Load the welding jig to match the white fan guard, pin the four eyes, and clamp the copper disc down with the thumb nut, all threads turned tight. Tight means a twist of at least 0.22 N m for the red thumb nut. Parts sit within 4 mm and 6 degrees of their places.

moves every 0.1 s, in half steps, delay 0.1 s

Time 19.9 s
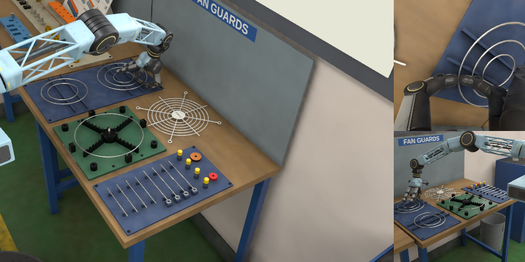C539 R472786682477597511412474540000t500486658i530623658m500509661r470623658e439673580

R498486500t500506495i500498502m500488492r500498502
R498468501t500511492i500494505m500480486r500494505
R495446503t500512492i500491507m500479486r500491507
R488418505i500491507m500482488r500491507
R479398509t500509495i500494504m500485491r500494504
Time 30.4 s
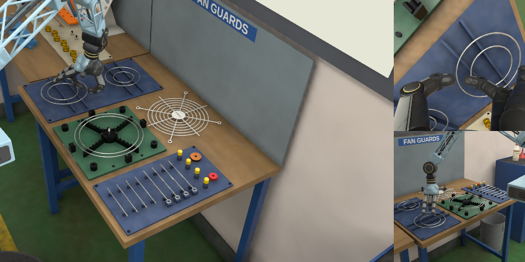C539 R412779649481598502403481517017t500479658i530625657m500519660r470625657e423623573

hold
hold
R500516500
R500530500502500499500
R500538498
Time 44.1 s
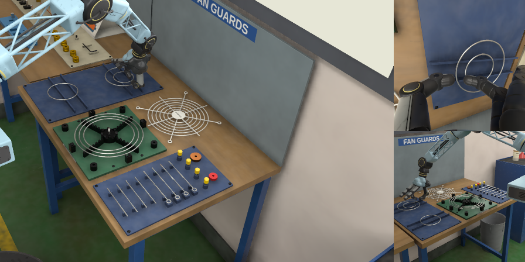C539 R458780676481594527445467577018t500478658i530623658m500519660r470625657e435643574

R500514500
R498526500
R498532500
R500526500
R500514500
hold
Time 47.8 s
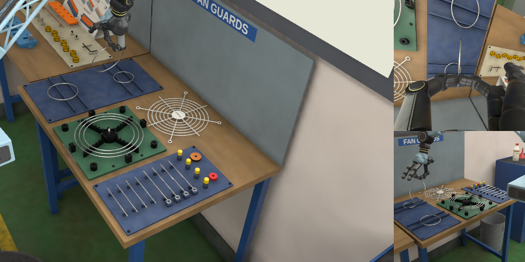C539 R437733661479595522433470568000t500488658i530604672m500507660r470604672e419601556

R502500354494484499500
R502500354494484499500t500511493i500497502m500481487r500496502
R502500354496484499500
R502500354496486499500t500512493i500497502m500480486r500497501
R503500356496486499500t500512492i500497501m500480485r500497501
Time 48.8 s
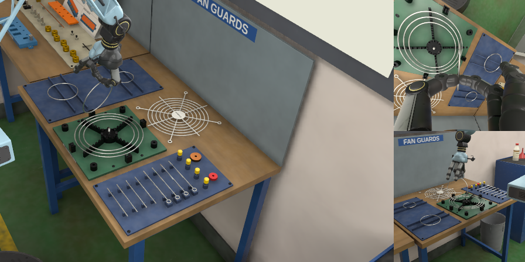C539 R438735598479597514418475552000t500488658i530596676m500507660r470595676e417582521

R502530486
R499516496
hold
R500502500
hold
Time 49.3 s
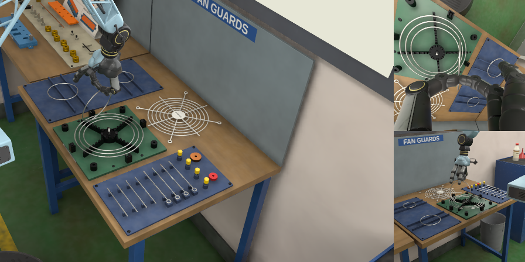C539 R439740596479597513418475551000t500488658i530595676m500507660r470595676e419583521

hold
hold
R508510494
R515522489
R515530489
R513530491
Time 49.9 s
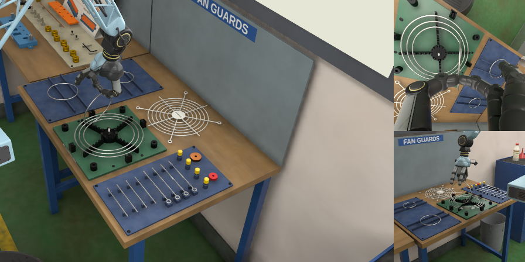C539 R441743595479597513418475551000t500488658i530595676m500507660r470595676e422585522

R528530478500504500500e522516502
R552534459500510500500
R568552437500518500500
R569574425500524500500t500512493m500480485
R556592419500528500500t500510494m500482487r500501500
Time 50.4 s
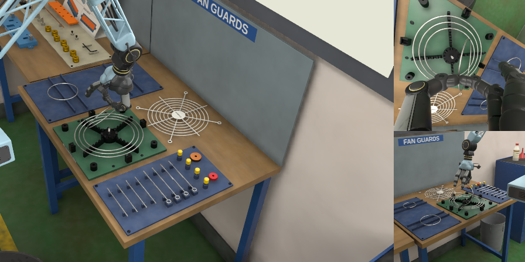C539 R453754584480597515424475560000t500488658i530595676m500507660r470595676e432591518

R539602427500526500500t500509495i500503499m500484489r500503499
R524598444500518498500t500507496i500505498m500487491r500505498
R515584465500510498500t500505497i500507497m500489493r500507497
R508556484t500503498i500508496m500492495r500508496
R504530493t500502499i500509495m500495496r500509495
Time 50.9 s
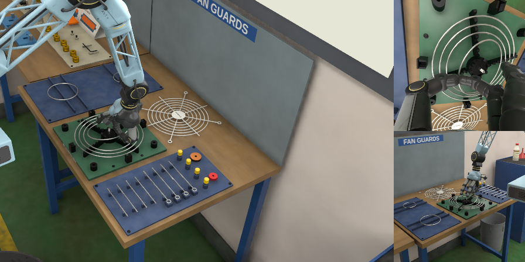C539 R460776572482597518433474570000t500488658i530602673m500506660r470602673e446605515

Ri500510494r500510494
R500504500i500509494r500509494
hold
Ri500505496r500505497
hold
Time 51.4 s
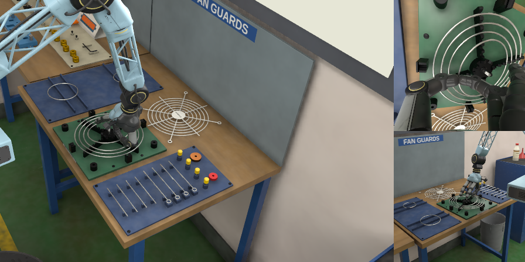C539 R460777571483597518433475570000t500488657i530614665m500506660r470615665e447606516

hold
R502510499
R504518499
R504524499i500501500r500501499
R502518499
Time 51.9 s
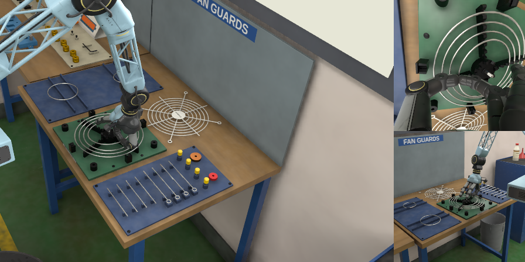C539 R461780571483597518433475570000t500488657i530616664m500506660r470616665e449608516

R498512500
hold
hold
Rt500501500m500496498
Rm500499499
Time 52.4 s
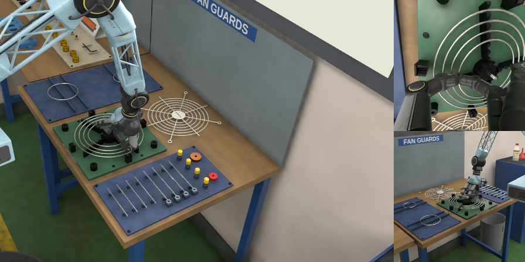C539 R461782571483597518433475570000t500488657i530616664m500506660r470617664e450609517

Rt500499500m500501500
hold
Rt500498500m500501500
Rt500498500m500502500
Rt500496500m500504500
Rt500491500i500503498m500509500r500503498
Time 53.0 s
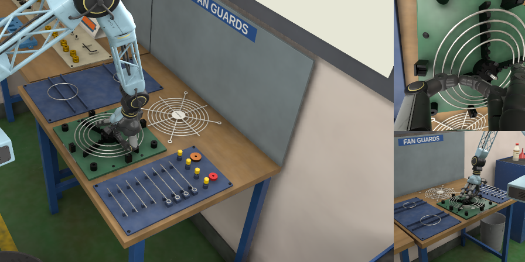C539 R461782571483597518433475570000t500487657i530616664m500509660r470617664e450609517

Rt500487501i500505495m500510500r500505496
Rt500487501i500506495r500506495
Rt500488502i500505495r500504496
Ri500504496r500505496
R502498499
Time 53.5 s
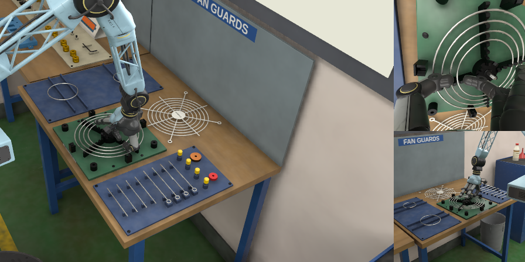C539 R461781571483597518433475570020t500475656i530623658m500518660r470621661e449609517

R502480499r500505496
R501454502i500501499r500502498e473466493
R497418526t500503501e448442501
R495398559498502500500t500507500i500501500e434436516
R495418602498504500500t500508499r500503498e442460549
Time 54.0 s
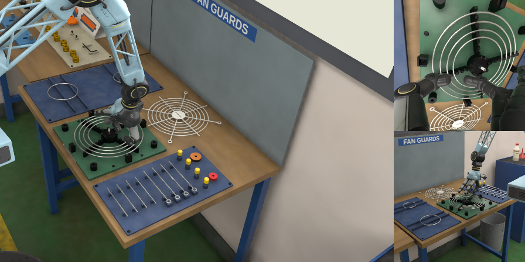C539 R461767576483597518433475570023t500473659i530625656m500519660r470622659e440599517

R493456632498504500500t500506499
R492488653498506500500r500502498
R491498657498506500500
R489498656499506498500
R489498656499506498500
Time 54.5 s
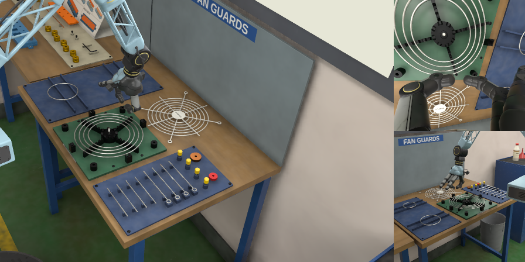C539 R458761617485597517437477574017t500479658i530625657m500519660r470625657e433602540

R491500657499506498500
R492500655499506498500
R492500655499506496500
R490500654501506496500e463560596
R490506652501506496500
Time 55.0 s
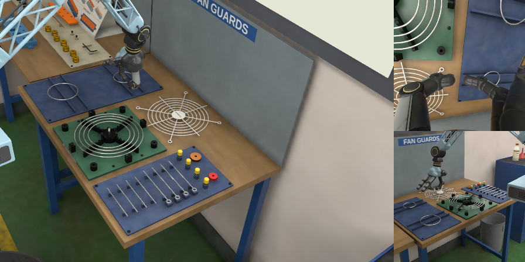C539 R456761652487598515440480578017t500479658i530625657m500519660r470625657e425616565

R492514645500506498500
R494538622500504498500
R494562597500504498500
R497578561
R500576533
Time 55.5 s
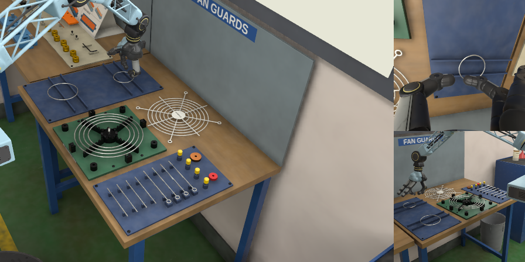C539 R454772680488598514443481580017t500479658i530625657m500519660r470625657e420639584

R504556509
R504530501
R502512499
hold
hold
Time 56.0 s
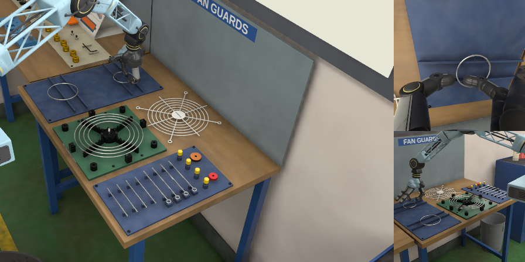C539 R454780682488598515443481580017t500479658i530625657m500519660r470625657e421645586

hold
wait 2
R500512498
R501524496
R501530496
R500524500
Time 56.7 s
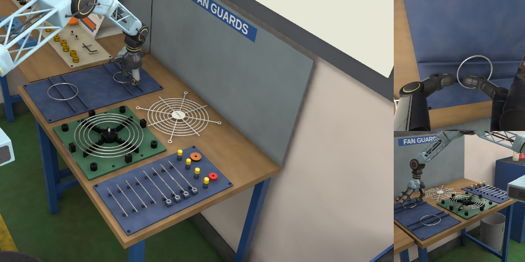C539 R454783682488598515443481580017t500479658i530625657m500519660r470625657e422647587

R500514500
hold
hold
hold
R500500500
Rt500501500m500498500
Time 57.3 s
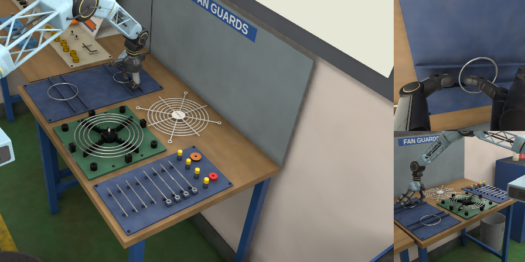C539 R454786682488598515443481580017t500479658i530625657m500519660r470625657e422649587

Rt500504500m500495500
hold
Rt500504500m500495500
Rt500504500m500495500
Rt500504500m500495500
Rt500504500m500495500
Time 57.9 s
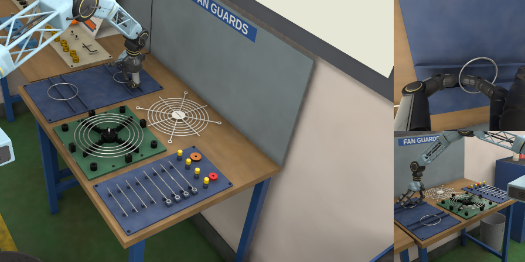C539 R454786682488598515443481580005t500484658i530625657m500512660r470625657e422649587

Rt500504500m500495500
R500498500t500504500m500497500
R500492500t500500499m500499499
R500484500t500502498i500498501m500495497r500497503
R497464505i500497503r500495504
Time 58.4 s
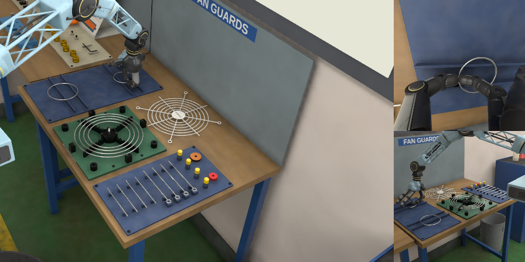C539 R454785682489598515443481580000t500487658i530625657m500508660r470625657e422648587

R491442512t500503498i500497503m500494497r500495504
R476418531t500504498i500493505m500494497r500496503
R465402547i500496503m500493496r500494504
R466392545t500504498i500497502r500494505
R478390523t500505498i500502498m500492495r500494505
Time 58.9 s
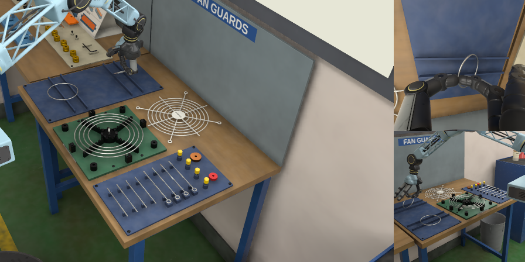C539 R449767689489598516443481580000t500487657i530614666m500507660r470617663e416638587

R489408468502496500500i500503497m500491495r500495503e484418465
R496432417501492502500t500506497i500504497m500490494r500496502
R499464374503488503500
R504486354503486505500i500504497m500488493r500498502
R504500344503486505500
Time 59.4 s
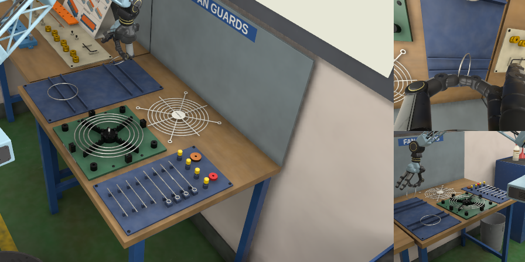C539 R447749673487598517438479576000t500488657i530614666m500507660r470611667e417615571

R504500344503486505500t500507496i500500499m500487492r500496503
R502500344503486505500
R502500344500486506500t500508495i500500499m500486490
R502502346500486506500i500502498m500485490r500497502
R502502346500486506500
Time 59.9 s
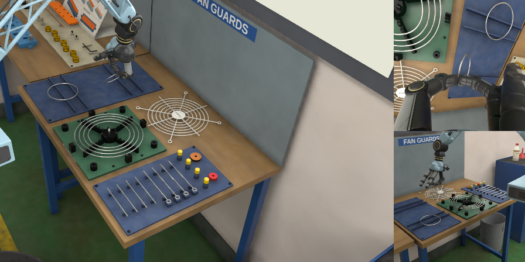C539 R448749631482597518430474566000t500488658i530608670m500507660r470607670e425599546

R502502346503486505500t500509494i500504497m500484489r500496502
R503500348503486505500e520466404
R502502360500488506500t500510494i500504497m500483488e515474415
R503508381500490506500t500511493m500482487r500497501e516484428
R501524414501492504500i500503498m500481487r500497502
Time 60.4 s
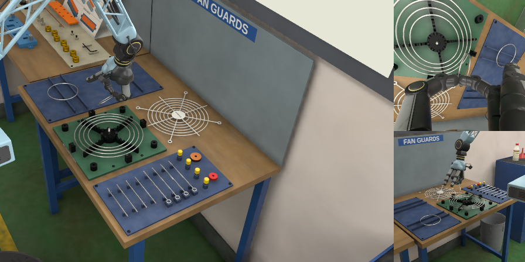C539 R448749598477596518424471558000t500488658i530607671m500507660r470603672e429591522

R502536445500494502500
R501536473t500512492i500503498m500480485r500497502
R500524492
R500510498t500513492i500501499m500479485r500497501
hold
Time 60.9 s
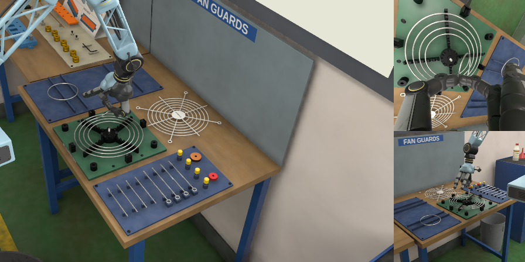C539 R449756587475595518423470556000t500488658i530607671m500507660r470598675e434594520

Ri500501499m500479484r500497501
hold
hold
R504516493500504500500
R508532485500508500500
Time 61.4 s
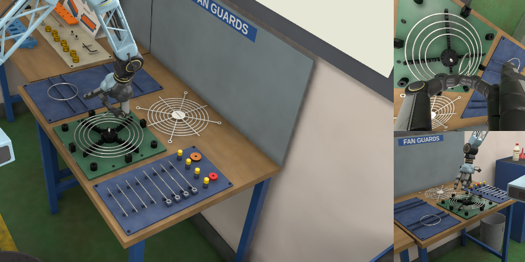C539 R449757587476595518423470556000t500488658i530604673m500507660r470596676e434594520

R509544480500510500500
R509544482500512500500
R506542483500512500500
R508542484500512500500
R513548472500520500500
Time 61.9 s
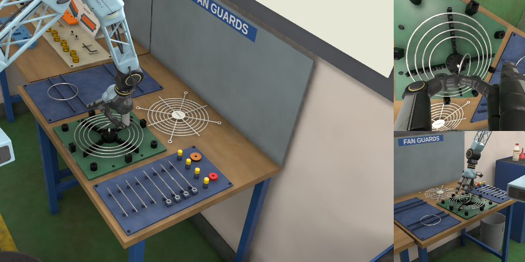C539 R451768583477595520429470564000t500488658i530604673m500507660r470595676e441600520

R514556462500526500500
R509546471500520500500t500512493m500480486
R503528486500510498500
R501510496
hold
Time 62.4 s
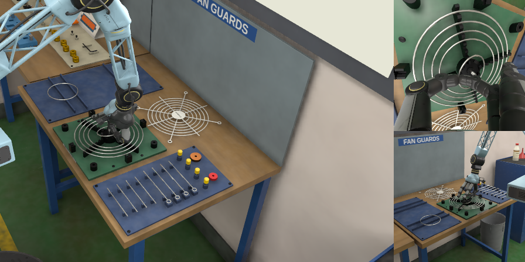C539 R453777577480595523438470573000t500489657i530604673m500506660r470595676e447606517

Rm500480485
R500500500
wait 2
R501506496500504500500
R502514492500506500500
R501518494
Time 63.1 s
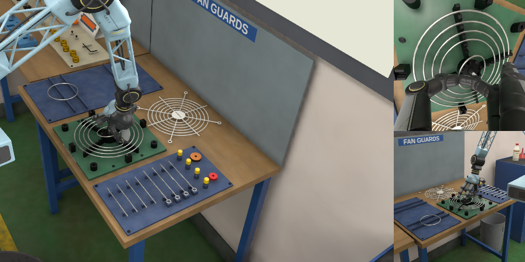C539 R454778577481595523439470574000t500489657i530604673m500506660r470595676e448607517

R500516498500502500500
Rt500509494m500483488r500501500
Rt500507496i500506496m500487491r500503499
R500500500t500505497i500508494m500490493r500506497
Rt500502498i500510493m500494495r500509495
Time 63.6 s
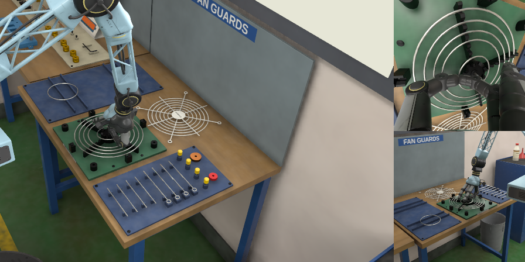C539 R454781576481595524441470574000t500489658i530604673m500506660r470597675e449608517

Rt500501499i500511492m500496497r500511494
Ri500505497m500498499r500503498
Rt500501500i500497502m500500501r500494503
Rt500500501
Rt500499500m500501500
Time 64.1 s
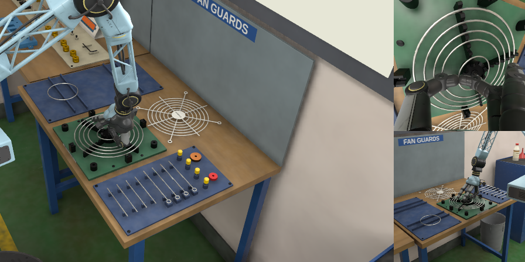C539 R454781576481595524440470574000t500488658i530607671m500507661r470601673e449609517

hold
Rt500498499i500501500m500502499r500501500
Rt500494500i500502499m500506500r500503499
Rt500491500i500510493m500510500r500513492
Rt500491500i500512491m500510500r500516490
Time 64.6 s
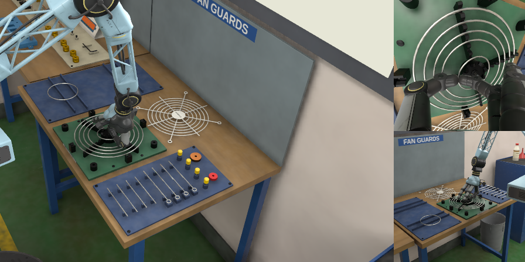C539 R454781576481595524440470574002t500485658i530607671m500510660r470601674e449609517

Rt500495500i500509494m500508500r500516489
Ri500506495m500507501r500513490
Ri500505495m500506501r500510492
Ri500508493m500505501
hold
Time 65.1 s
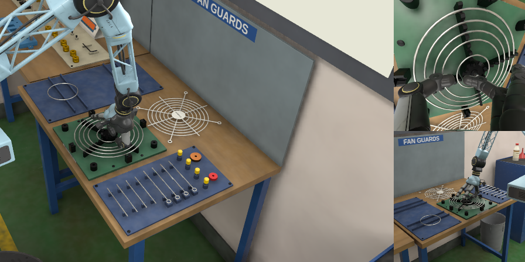C539 R454780576481595524441469574018t500478657i530619662m500519660r470622659e449608517

R500490500t500501501m500502501
R500472500
R491442510i500501499m500499500
R479412526498498500500m500498500e431430511
R456412553497496497500m500497500e422432530
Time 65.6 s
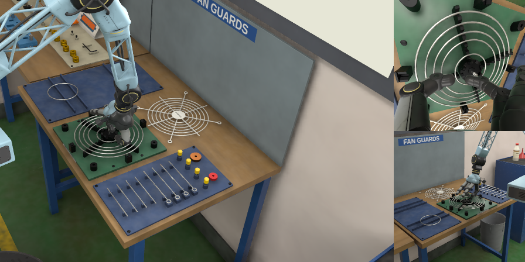C539 R453773578481595524440470574020t500479658i530624657m500521660r470624657e442600517

R431440584495492497500e436456548
R416474603493490496500e459486564
R412492612493490494500e469502575
R410498611493490494500e472510578
R408498611493490494500e472516578
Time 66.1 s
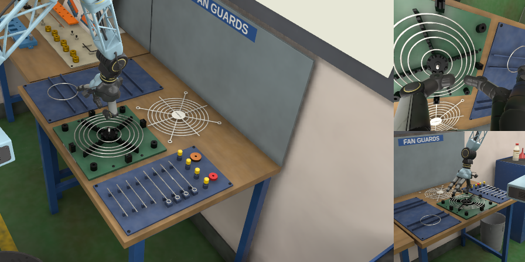C539 R434762600484597518434476571017t500479658i530625657m500519660r470624657e430595533

R410498609493490494500e476522572
R412500604494490492500e480526569
R417502601496490493500e471526573
R419506599497492495500
R423520594497492495500
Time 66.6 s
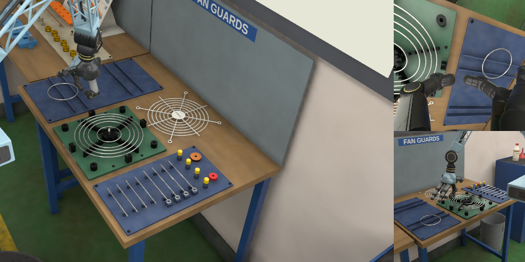C539 R413762626488599511427484566017t500479658i530625657m500519660r470624657e422602552

R434540580497494495500
R452560560497494495500
R472570536
R485566519
R495546505
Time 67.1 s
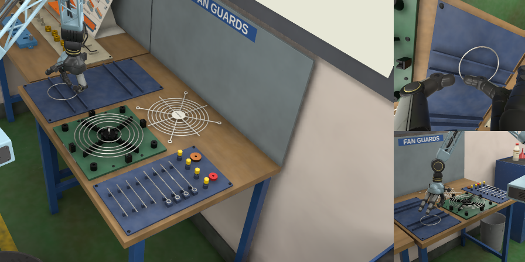C539 R400775642490599507424488563017t500479658i530625657m500519660r470624657e415613571

R498524500
R502508499
hold
hold
hold
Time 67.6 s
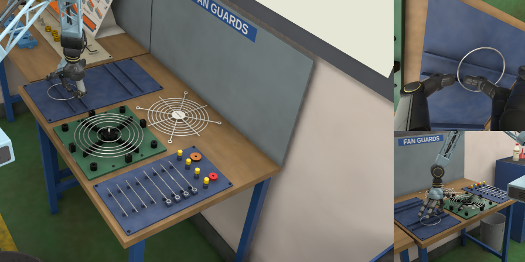C539 R399780643490599508424488563017t500479658i530625657m500519660r470624657e415615573

R500514498
R499528496
R499534498
R500526500
R500516500
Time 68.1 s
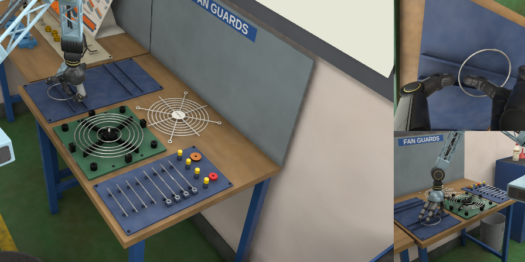C539 R399785642490599508424488563017t500479658i530625657m500519660r470624657e415619575

hold
hold
R500498498
hold
hold
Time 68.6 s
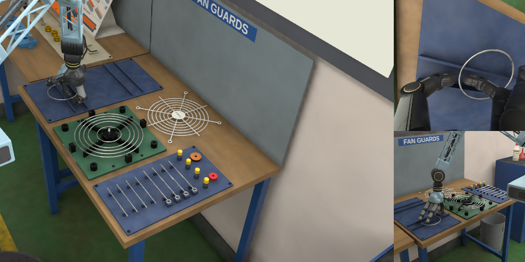C539 R399786642490599508424488563017t500479658i530625657m500519660r470624657e415619576

Rt500501500m500498500
Rt500505500m500494500
hold
Rt500505499m500494499
Rt500504499m500494499
Rt500504500m500495500
Rm500495500
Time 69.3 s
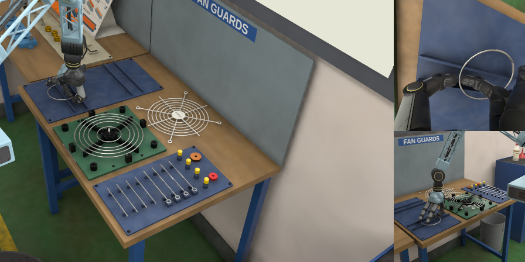C539 R399786642490599508424488563002t500485658i530625657m500510660r470624657e415619576

Rt500504500m500499500
Rt500502498i500499501m500496497r500499501
Rt500506495i500494505m500488492r500494505
Rt500511492i500493506m500480487r500493506
Rt500512492i500492506m500480487r500492506
R500498500i500492506m500481488r500492506
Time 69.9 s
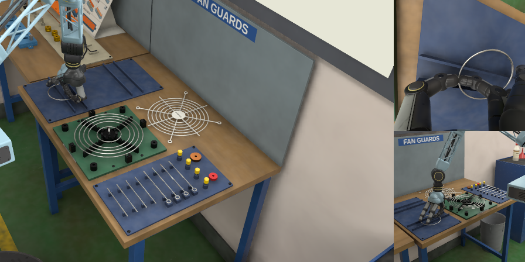C539 R399786642490599508424488563000t500488657i530619661m500507658r470619662e415619576

R500496500t500508496i500492506m500486492r500492506
R500486502t500506498i500492505m500489495r500492505
R495464503t500503499i500492505m500493497r500492505
R490438506t500501499i500495503m500497498r500495503
R474410520t500501500i500502499m500499499r500502499
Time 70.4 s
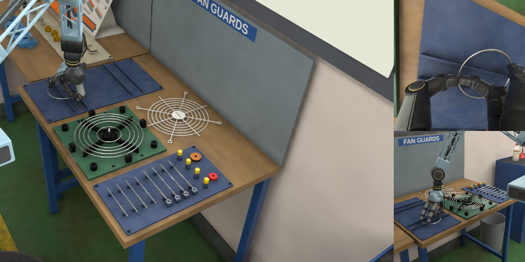C539 R398781643491599508424488563000t500489657i530608669m500505659r470608669e414615573

R456394536i500506497r500505497
R434394558i500507496r500507496
R421402567i500505497m500498498r500505496
R432404557t500502499i500503498m500495497r500504497
R462402529500498500500
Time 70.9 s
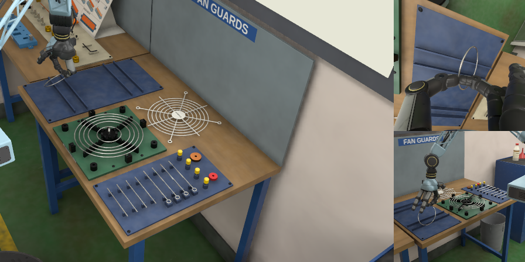C539 R383754656491599508424488563000t500488657i530615665m500507660r470614665e403603569

R513416481t500503499i500501499m500494497r500501500
R560442435501496502500i500501499m500493496r500499501
R592472406501494504500t500504498m500492495r500497502
R603490394501494504500t500505498i500498501m500491495r500500499
R604500390501494504500t500505497i500497502m500490494r500499501e539468421
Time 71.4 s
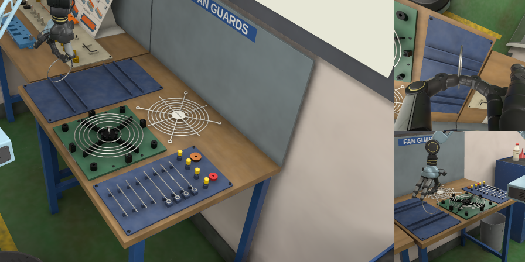C539 R394741644490599509422486561000t500488658i530616664m500507660r470613666e409592551

R607502389501494504500t500506497i500496503r500497502e511464431
R607502389501494504500i500495503m500489493r500495503e496464441
R607500389501494502500m500488492r500497502e492468449
R606500393500494502500t500507496i500496502r500497502e497474454
R601500394500494502500i500497502m500487492r500497502e515484448
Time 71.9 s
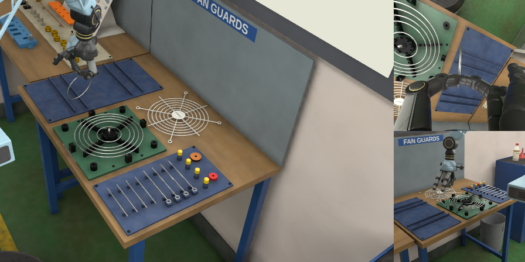C539 R421741616486599510419483556000t500488658i530609668m500507660r470610668e411583535

R595502402500496502500t500508496i500497502m500486491r500496502e531494444
R587504411500496502500e537500443
R565518432500496502500t500509495i500497502m500485490r500497502e538510464
R542534455i500497502m500484489r500497502
R522536479
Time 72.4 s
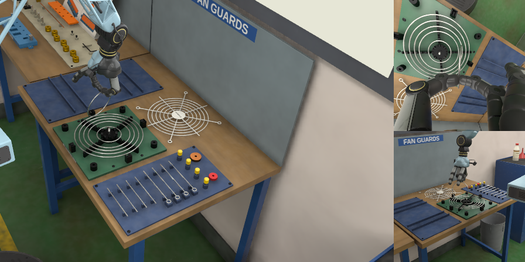C539 R441743594484598510417481552000t500489658i530606671m500507660r470606671e420585524

R508526494t500510494i500497502m500483488r500497502
R500512500i500497501m500482487r500497501
hold
Rt500511493i500497501m500481486r500497501
Ri500497501m500480485r500497501
